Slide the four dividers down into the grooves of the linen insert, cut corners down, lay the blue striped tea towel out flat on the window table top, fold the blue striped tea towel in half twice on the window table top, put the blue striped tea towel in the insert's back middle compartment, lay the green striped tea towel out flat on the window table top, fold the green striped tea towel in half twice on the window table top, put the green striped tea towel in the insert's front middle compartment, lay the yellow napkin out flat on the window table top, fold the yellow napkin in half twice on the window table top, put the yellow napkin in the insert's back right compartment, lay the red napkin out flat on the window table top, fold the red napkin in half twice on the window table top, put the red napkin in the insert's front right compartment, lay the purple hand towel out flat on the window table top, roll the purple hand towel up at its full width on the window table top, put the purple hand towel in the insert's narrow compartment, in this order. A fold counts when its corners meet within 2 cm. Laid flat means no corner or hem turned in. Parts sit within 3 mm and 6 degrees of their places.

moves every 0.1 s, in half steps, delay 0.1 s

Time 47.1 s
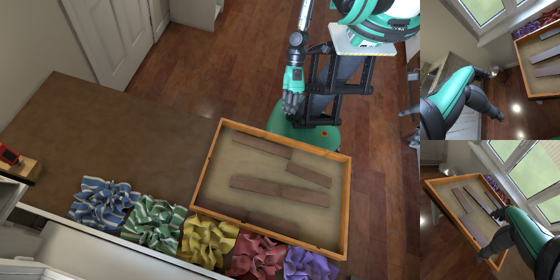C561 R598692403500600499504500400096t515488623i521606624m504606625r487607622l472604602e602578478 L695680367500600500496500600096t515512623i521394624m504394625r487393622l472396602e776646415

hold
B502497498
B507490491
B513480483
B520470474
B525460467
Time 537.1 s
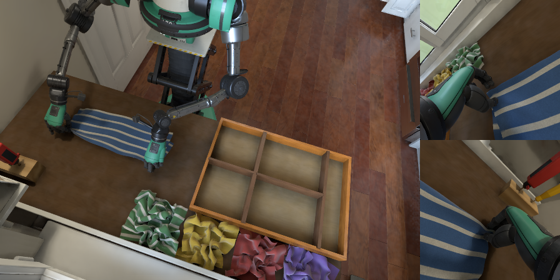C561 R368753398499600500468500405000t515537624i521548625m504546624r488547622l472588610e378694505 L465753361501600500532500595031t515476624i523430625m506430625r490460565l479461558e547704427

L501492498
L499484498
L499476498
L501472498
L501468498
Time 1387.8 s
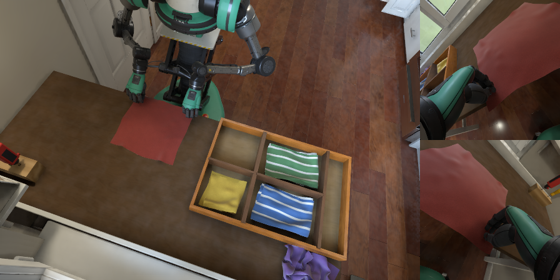C561 R443756445500600500468500405004t515537624i521556625m504556625r487557622l473559609e412732540 L499755427500600500532500595000t514443617i522450624m504444625r488443621l473441609e587723477

hold
L501504502i500494502m500485505
hold
Rt499498500
R499502502
R499494502496500501500 L502496501498500501500
R499482502491500504500m500501500 L502484501493500502500m501486505
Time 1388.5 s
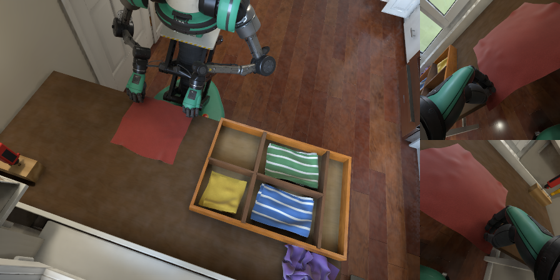C561 R443756445500600501468500405005t515536624i521556625m504556625r487557622l473559609e412732540 L500755428500600500532500595000t514444618i522450623m504443625r488443621l473441609e588723477

R501474502486500504500t500501500 L502474501489500503500m500489504
R501472502486500504500 L501472502489500503500m500506498
R499482502491500502500t501502500 L499482502491500502500m500511496
R500492500 L500492500m500510496
Rt500501500
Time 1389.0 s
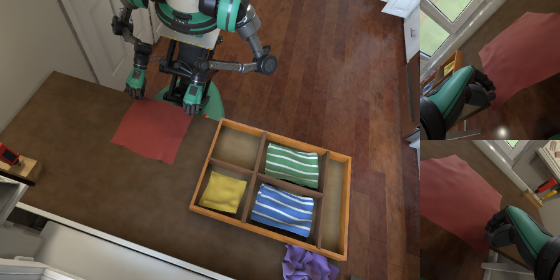C561 R443750445497600491468491406005t515536624i521556625m504557625r487557622l473559609e411731543 L500750428498600492532508594005t515462624i522444625m504438628r488443621l473441609e590722478

hold
Rt500498500i500502500m500502500r500502500l500502500 Lt500502500i499498500m500499500r500499500l500498500
R500498500496498501500t500492500i500508500m500508500r500508500l500507500 L500498500497502503500t500507500i499492500m500493500r500493500l500493500
R498498501491496502500t500487500i500513500m500512500r500512500l499513500 L500496500490504506500t500513500i500487500m500488500r500488500l500492500
R499496502484494504500t500484500i500516500m500513500r500515500l500512500 L501496502485506508500t500516500i500484500m500488500r500484500l500488500
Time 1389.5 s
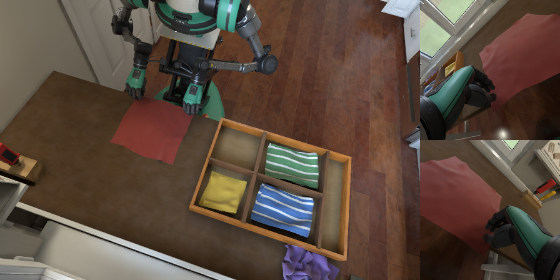C561 R443750445497599489469489406014t515532624i521561625m504562625r487562622l473564609e411731544 L500749427497599490533510594012t515467624i521439625m504439625r488439621l473437609e590722478

R499494502478492504500t500483500i500517500m500514500r500516500l500513500 L503496503481506509500t500517500i500483500m500487500r500483500l500485501
R499492504474490505500t500485500i500515500m500515500r500512500l501513500 L504494501476508512500t500516500i500485500m500485500r500487501l500483500
R496492505470490504500t500490500m500511500r500510500 L504494499471510515500i500490500m500487500r500490500
R497492503467488505500m500506500r500506500 L504494499471510515500l500493499
R499496504467488505500l499504500 L504494501471510515500
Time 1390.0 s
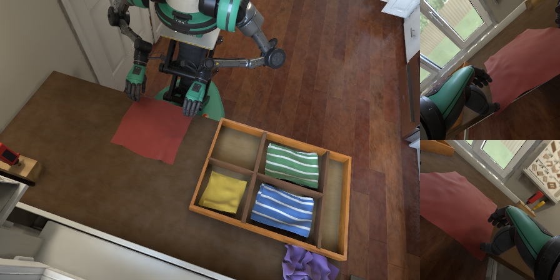C561 R442748445495594467477467408058t515511624i521584625m504583625r487583622l473583609e406726554 L500748427486594471537533587057t515489625i521416626m504417625r488417622l473416609e599716483

R497496503467488505500 L504492499470510517500
R497496503467488505500e491470545 L504494499468512516500e527472522
R497494503465488505500 L502494499469512514500e521478521
R497494503465488505500 L502496499471510515500e514488525
R499494504467488505500 L502494499470510517500
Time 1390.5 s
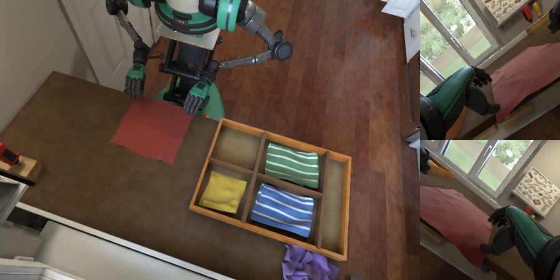C561 R442746444495580440489440420060t515509624i521584625m504584625r487585622l472587609e403718566 L500745426470581449539559571060t515490625i521416625m504416625r487415621l473413609e606709490

R499494504467488505500 L504496499470510517500
R500498508470490504500e565504548 L507498504473510513500
R500506515474490503500e539496532 L507502510476508512500
R503510519477492502500e485482508 L510504515477508514500
R504510528473490501500e432468485 L514508525476508518500
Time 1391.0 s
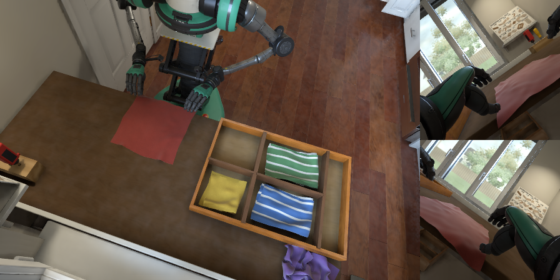C561 R442745446499562422499422438060t515509624i521584625m504584625r487585622l472587609e415717577 L502744427456562435535578551060t515490625i521416625m504416625r487415621l473413609e608707496

R506508537467488499500e415464470 L517512534474510520500
R507510541465486498500e432474468 L518516538474510520500
R507512541466488496500 L518518538474510520500
R507528535468490497500 L518528532476508520500
R505540526470494498500 L514538525476506518500
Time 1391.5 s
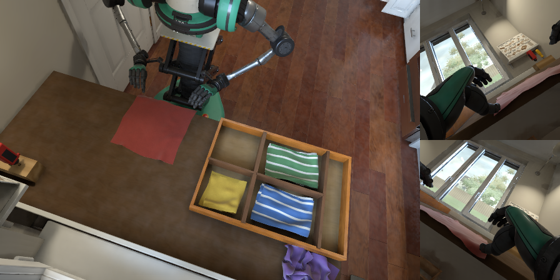C561 R444747456508538408504408462060t515509624i521584625m504584625r487585622l472587609e399710572 L506747436442538428524593529060t515490625i521416625m504416625r487415621l473413609e609706496

R504544514478496498500e511534468 L504544514482504513500
R503540503484498498500e507530467 L498540506489502509500
R502530499490500497500e504522470 L498530499494500507500
R502520499494500498500e504514480 L498522499496500505500
R502510501e501506490 L500510500498500501500
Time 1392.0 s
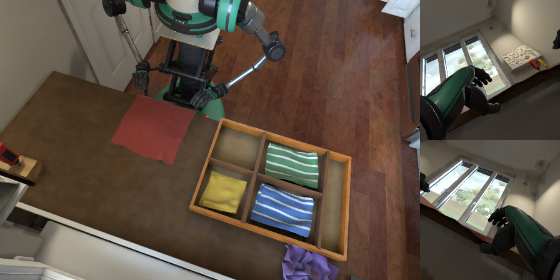C561 R445756458511522403502403478060t515509624i521584625m504584625r487585622l472587609e401717564 L507756438437522426515597517060t515490625i521416625m504416625r487415621l473413609e602715497

R500504500
L500500500
hold
hold
R499498496 L499498496
R498498493 L498496491
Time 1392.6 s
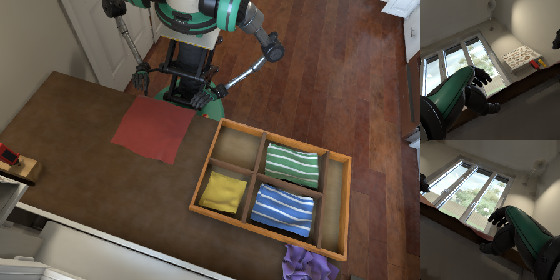C561 R445757458512522403503402478060t515509624i521584625m504584625r487585622l472587609e401718563 L506757438437522426515598516060t515490625i521416625m504416625r487415621l473413609e601716497

R495498488 L498494487
R494500484 L496494484
R493500481 L495494482500498500500
R493498479 L493494479
R495494482500502500500 L493490481
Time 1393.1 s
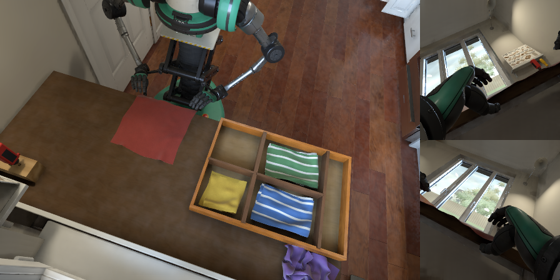C561 R444757454512522403503402478060t515509624i521584625m504584625r487585622l472587609e401719561 L505756434437522425514598516060t515490625i521416625m504416625r487415621l473413609e600717495

R496490486 L496488484
R498484491 L498484491
R499478496 L499482498
R501474498 L500482500
R500474500 L500480500
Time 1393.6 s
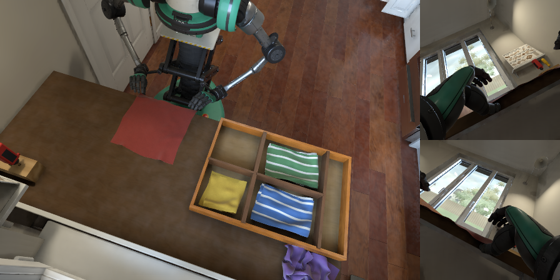C561 R443753451511522403502402478060t515509624i521584625m504584625r487585622l472587609e400719561 L505753432437522425514598517060t515490625i521416625m504416625r487415621l473413609e601716494

R500476500 L500478500
R499476498 L498478499
R499482496 L499482496
R497486495 L498486493
R497492495 L498492493
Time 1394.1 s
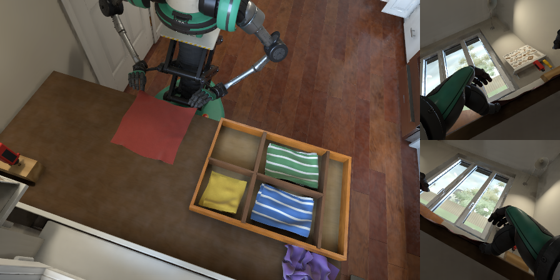C561 R443748451511522403502403478060t515509624i521584625m504584625r487585622l472587609e397716562 L504748431437522425515598517060t515490625i521416625m504416625r487415621l473413609e603714494

R497494495 L498496493
R499498496 L499498496
Rt499504500
hold
Rt498505500
R499500496t499505500i500496500m500497500r500497500l500497500 Lt500495500i500503500m500503500r500503500l500504500
R499502496t499506500i500495500m500495500r500495500l500496500 L500504500t500494500i500505500m500505500r500505500l500505500
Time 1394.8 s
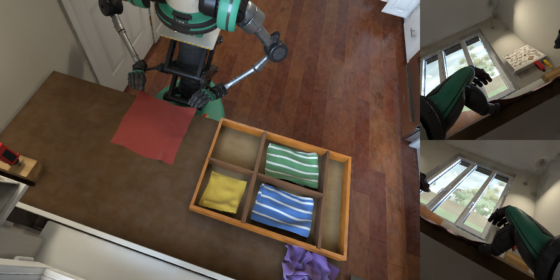C561 R443747451511523403502403477061t516507624i521583625m504583625r487584622l472586609e397716562 L504747430437522425514598517058t515489625i521416625m504416625r488416621l473415609e603713493

R497506495i500495500m500495500r500495500l500496500 L502506501i500505500m500505500r500505500l500505500
R497508495t499506500i500495500m500495500r500495500l500496500 L500508500t500496500i500505500m500505500r500505500l500505500
R499510496t499505500i500495500m500495500r500495500l500496500 L500510500t500496500i500505500m500505500r500505500l500505500
R499510496t499505500i500495500m500495500r500495500l500496500 L499510498t500496500i500505500m500505500r500505500l500505500
R498510493t499505500i500495500m500495500r500495500l500496500 L501510498t500496500i500505500m500505500r500505500l500505500
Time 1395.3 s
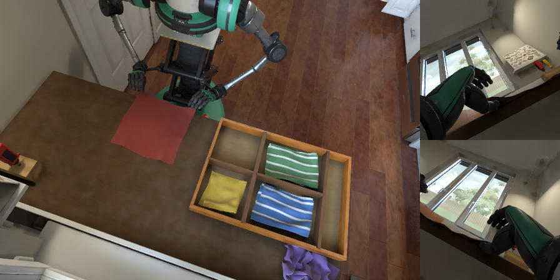C561 R443749451511523403502403477047t516513624i521576625m504576625r487576622l473579609e397716562 L504749430437522425514598516043t515483625i521424626m504424625r488424621l473423609e602714493

R498510493t499505500i500496500m500495500r500495500l500496500 L501510498t500496500i500505500m500505500r500505500l500505500
R498510493498500501500t498504500i500496500m500495500r500495500l500496500 L500510500t500496500i500505500m500505500r500505500l500505500
R498510491t498504500i500496500m500495500r500495500l500496500 L501510498t500495500i500506500m500505500r500505500l500505500
R498510491t498503500i500496500m500495500r500495500l500496500 L501510498t500496500i500506500m500505500r500505500l500505500
R496512491t498503501i500496500m500495500r500495500l500495500 L501510498t500496500i500506500m500505500r500505500l500505500
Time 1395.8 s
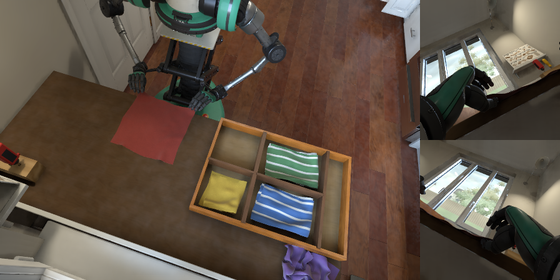C561 R443751452511523403503403477032t517521624i521569625m504568625r487568622l473573609e398717561 L504751431437522425514598516027t515475624i521433626m504432625r488432621l473431609e601715493

R496512491t498502501i500496500m500495500r500495500l500495500 L499510498t500496500i500506500m500505500r500505500l500505500
R496510491t498501501i500496500m500495500r500495500l500495500 L499510498t500497500i500506500m500505500r500505500l500505500
R497510489t498502501i500496500m500495500r500495500l500495500 L499508498t500497500i500506500m500505500r500505500l500505500e496504505
R497508489498498499500t498501501i500496500m500495500r500495500l500495500 Lt499498501i500506500m500505500r500505500l499505500e498502506
Rt498501501i500496500m500495500r500495500l500494500 Lt499498501i500506500m500505500r500505500l499505500
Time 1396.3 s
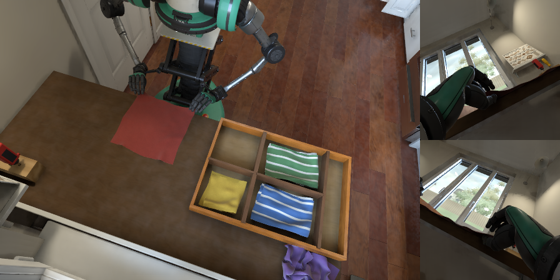C561 R442754452511523403503403478016t517530624i521562625m504560625r487560622l473565609e399718561 L504753431437522425514598516010t515467624i521442626m504440625r488440621l473439609e600716494

R498502487498500501500t498502501i500495500m500495500r500495500l500494500 Lt500497501i500506500m500505500r500505500l500505500
Rt498502501i500495500m500495500r500495500l500494500 L501502498500502500500t500495500i500507499m500505500r500505500l500505500
Rt498503501i500495500m500495500r500495500l500494500 Lt500494499i500507498m500506499r500505500l500505500
Rt498504500i500495500m500494500r500494500l500494500 Lt500494500m500506500r500505500l500505500
Rt498506500i500495500m500494500r500494500l500494500 Lt500494500m500505500r500505500l500505500
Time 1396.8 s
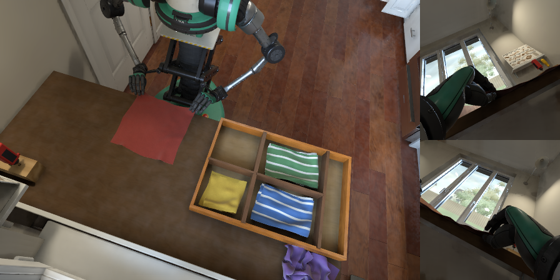C561 R442754452511523403503403478005t517533625i521555625m504552626r487552622l473555610e398718561 L504753431437522426515598516000t515462625i521450625m504449625r488448622l472447609e600716494

Rt498507500i500495500l500494500 Lt500492499m500504500r500505500
Rt498507499i500494499 Lt501494499i500501500m500502499
Rt498509499 Lt502484494i499508497m500505497
Rt498510499 Lt503473488i498514494m501508495
Lt504468484i498517492m501510494
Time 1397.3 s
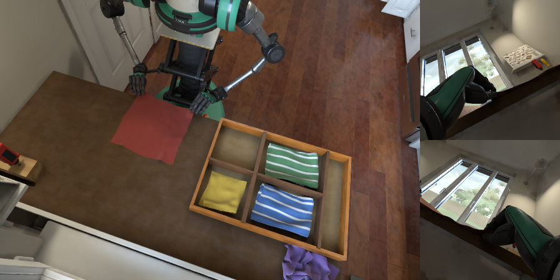C561 R442754453512523403503403477000t517535626i521550626m504547626r487547622l473549610e398717561 L504753431437522426515598516000t514459625i521450626m504450626r487453622l472451609e600716494

R497498482t498509497 L499502496t504469485m501510495
Rt499520493i499491497m501496498
Rt501530487i498486494m501493496
Rt502536483i498483492m501492495
Rt502536484
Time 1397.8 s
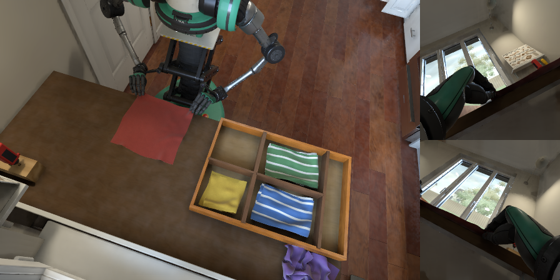C561 R443755453512523403503403477000t516537626i518549625m505547625r487547622l473548610e398718561 L504753431437522426515598516000t514458625i520451625m504450626r487453622l472451609e600716494

hold
hold
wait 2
R497492482 L501498498
R497490482 L499496498
R499488483498500499500 L499494496502498499500
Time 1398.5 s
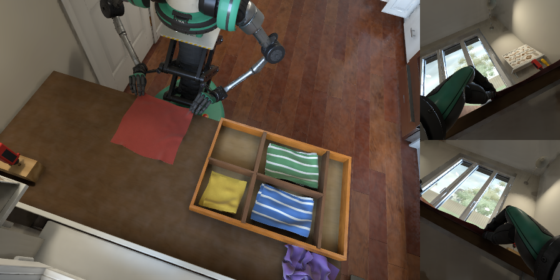C561 R442754452511523403503403477000t518538626i521549625m505547625r487547622l473548610e398717561 L504753431437522426515598516000t514458625i520451625m504450626r487453622l472451609e600716494

R500490494501500498500t500525490i499488495m499495497 L499490498
R499488498t499518494i499491497m499497499e502498507 L500488500502500499500
R501488498501500498500m500497499 L500488500
R501488498502500499500 L501490498502500501500
R499486496 L499490498502500501500
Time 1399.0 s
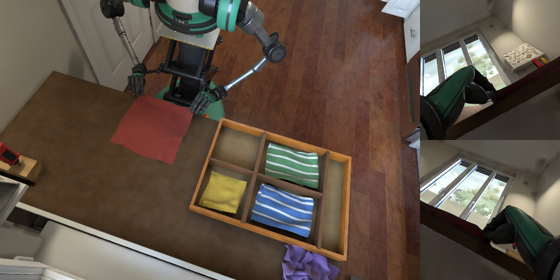C561 R442751450512522403502403478000t517539626i522550625m504546625r487547622l473548610e399718561 L504751430437524426516597518000t514458625i520451625m504450626r487453622l472451609e602715494

R499486496 L499488498502500499500
R501488498502500499500 L498486499502500499500
R501488498 L500488500502500499500
R501488496 L501488498
R501488496 L499490498502500501500
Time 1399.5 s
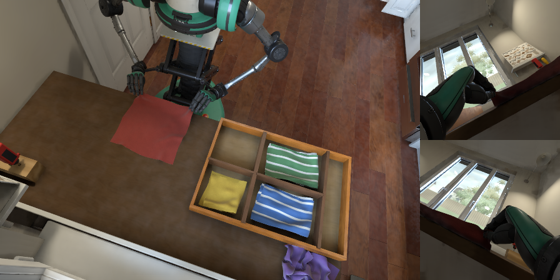C561 R442748449512524404501403475000t517539626i522550625m504546625r487547622l473548610e397716561 L504748430437526426516597520000t514458625i520451625m504450626r487453622l472451609e603713493

R501488496502502501500 L499492498
R499492498 L498494499502500501500
L500496500
hold
hold
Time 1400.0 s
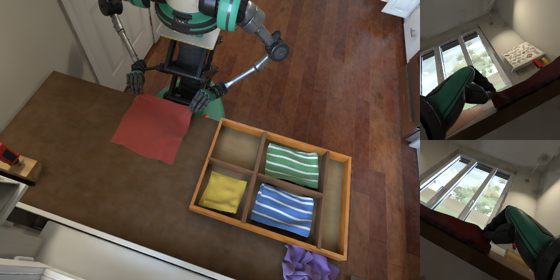C561 R442746448511525404501403475000t517539626i522550625m504546625r487547622l473548610e397715562 L504746429437527427516596522000t514458625i520451625m504450626r487453622l472451609e604712493

R499496496502500499500 L499496496502498499500
R498492493505498497500 L498492491505498497500
R495486488507500496500 L496486486507500496500
R492484483511500497500 L493484481509500496500
R493478479514500496500 L492480477512500495500
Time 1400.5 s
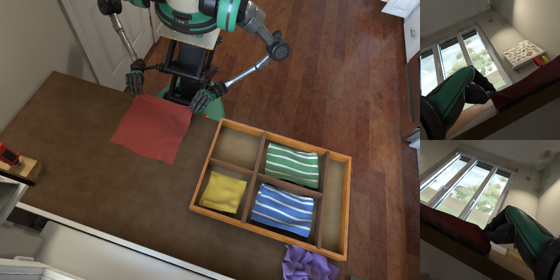C561 R441745446512528405499404472000t517539626i522550625m504546625r487547622l473548610e396715562 L503745427438530427517595525000t514458625i520450625m504450626r487453622l472451609e605711493

R492476477516500496500 L493476475514500496500
R490474476516500496500 L491476474516500496500
R490474476514500494500 L491476474516500496500e504496501
R492476477514500494500 L491476474514500494500
R492478477516500496500 L490476476514500494500
